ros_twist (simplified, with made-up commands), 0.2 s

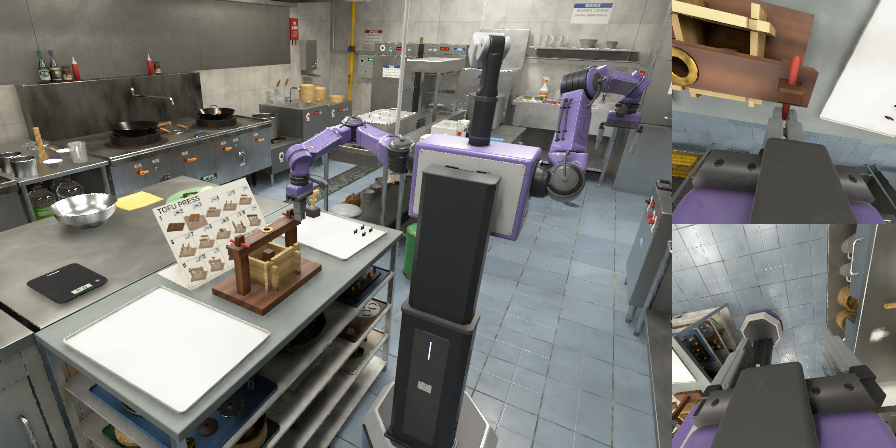R 528 -363 458, 0 0 -100, 0 -100 0, 94. L -137 525 219, 0 0 -100, 100 -1 0, 9. Base. Camera -1225 -269 805, 78 46 -42, 52 -86 2

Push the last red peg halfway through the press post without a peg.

right_twist: {linear: {x: 0.000, y: 0.000, z: 0.000}, angular: {x: 0.00, y: 0.00, z: 0.00}}
right_gripper: {position: 0.094}
left_twist: {linear: {x: 0.002, y: 0.007, z: -0.001}, angular: {x: 0.00, y: 0.00, z: 0.00}}
left_gripper: {position: 0.006}
cmd_vel: {linear: {x: 0.000, y: 0.000}, angular: {z: 0.00}}
